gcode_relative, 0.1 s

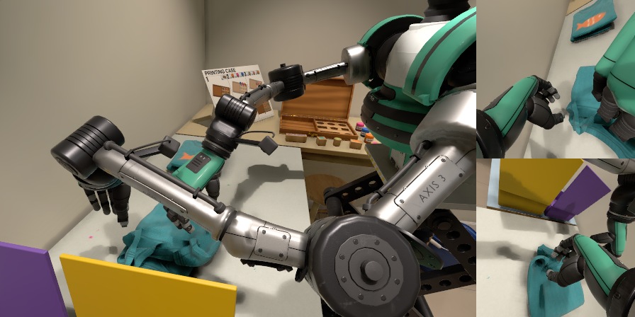R 448 246 104, 0 0 -100, 56 83 0, 28, tips 15 25 124, 21 68 125, 4 68 126, -13 69 121, -28 71 109. L 598 269 105, 0 0 -100, -64 77 0, 29, tips 15 -25 124, 21 -68 125, 4 -68 125, -13 -68 122, -28 -71 109. Base. Camera 307 592 438, 17 -87 -47, -98 -22 5

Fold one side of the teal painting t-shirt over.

T1 G91 G1 X0.2 Y-3.9 Z-0.1 A0.0 B0.0 C0.3 S28.2
T1 M100 (index) 0.0 1.0 0.0
T1 M100 (middle) 0.0 1.5 0.0
T1 M100 (ring) 0.0 1.0 0.0
T1 M100 (little) -0.3 1.3 0.0
T2 G91 G1 X-0.5 Y0.1 Z0.5 A0.0 B0.0 C-0.3 S30.1
T2 M100 (thumb) 0.0 1.6 0.0
T2 M100 (index) -0.2 -1.5 0.1
T2 M100 (middle) 0.0 -2.0 0.0
T2 M100 (ring) 0.1 -2.0 0.2
T2 M100 (little) 0.1 -2.4 -0.1
